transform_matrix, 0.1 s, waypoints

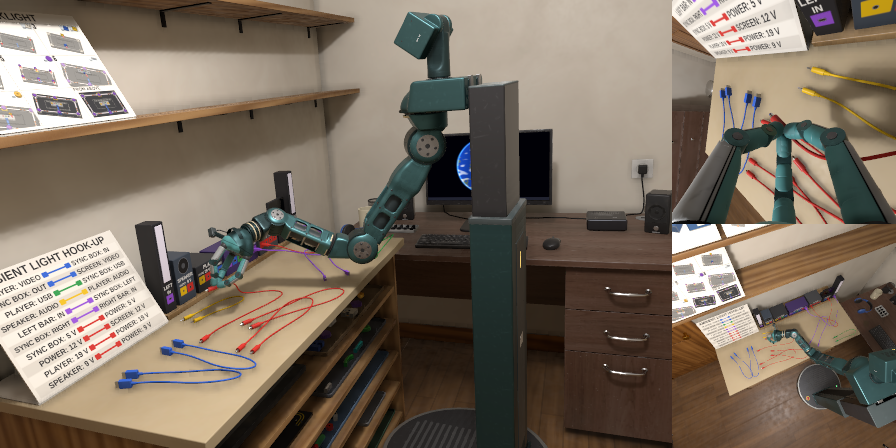R 550 395 928, 24 63 -73, -25 -69 -68, 1, tips 0 -9 153, 8 4 149, -7 4 149. Base. Camera -419 1508 1426, 45 -86 -25, -89 -45 -9
matrix: 0.938 -0.249 0.242 0.550 -0.347 -0.690 0.635 0.395 0.009 -0.679 -0.734 0.928; gripper: 0.001; thumb: 0.000 -0.009 0.153; index: 0.008 0.004 0.149; middle: -0.007 0.004 0.149
base: 0.000 0.000 0.000

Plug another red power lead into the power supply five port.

matrix: 0.881 -0.325 0.344 0.551 -0.473 -0.609 0.637 0.308 0.003 -0.724 -0.690 0.942; gripper: 0.000; thumb: 0.000 -0.007 0.151; index: -0.006 -0.004 0.140; middle: 0.006 -0.003 0.139
base: 0.000 0.000 0.001
